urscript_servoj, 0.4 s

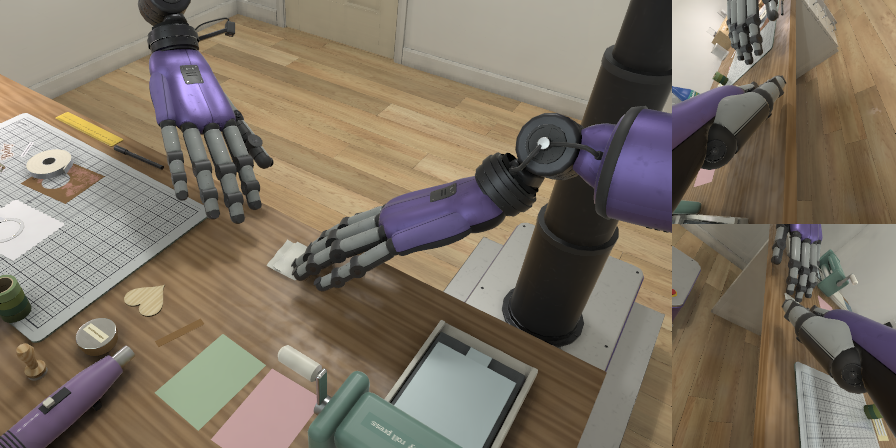R joints -10 79 -27 100 120 -30 -92, 512 -620 766, 20 -3 -98, 38 92 5, 51, tips 97 182 130, 47 251 170, 8 268 178, -31 253 170, -70 215 149. L joints 50 12 -99 99 14 -52 37, 508 -166 730, 20 3 -98, -40 91 -5, 48, tips 97 -182 130, 47 -247 173, 10 -263 183, -30 -253 170, -69 -212 154. Torso joints 607. Camera 1086 92 1438, -61 -43 -67, -58 82 1
servoj([-0.1726, 1.3780, -0.4658, 1.7418, 2.0941, -0.5251, -1.6103]) # right
rq_move(177) # right
set_thumb([0.097, 0.182, 0.130]) # right
set_index([0.047, 0.251, 0.170]) # right
set_middle([0.008, 0.268, 0.178]) # right
set_ring([-0.031, 0.253, 0.170]) # right
set_little([-0.070, 0.215, 0.149]) # right
servoj([0.8794, 0.2167, -1.7291, 1.7305, 0.2470, -0.9157, 0.6542]) # left
rq_move(183) # left
set_thumb([0.097, -0.182, 0.130]) # left
set_index([0.047, -0.247, 0.173]) # left
set_middle([0.010, -0.263, 0.183]) # left
set_ring([-0.030, -0.253, 0.170]) # left
set_little([-0.069, -0.212, 0.154]) # left
set_torso([0.607])

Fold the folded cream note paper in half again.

rq_move(178) # right
set_thumb([0.097, 0.181, 0.130]) # right
set_index([0.047, 0.250, 0.170]) # right
set_little([-0.069, 0.215, 0.150]) # right
servoj([0.8939, 0.2124, -1.7260, 1.7191, 0.2770, -0.9139, 0.6402]) # left
rq_move(177) # left
set_thumb([0.098, -0.181, 0.130]) # left
set_index([0.047, -0.251, 0.169]) # left
set_middle([0.007, -0.268, 0.179]) # left
set_little([-0.070, -0.215, 0.149]) # left
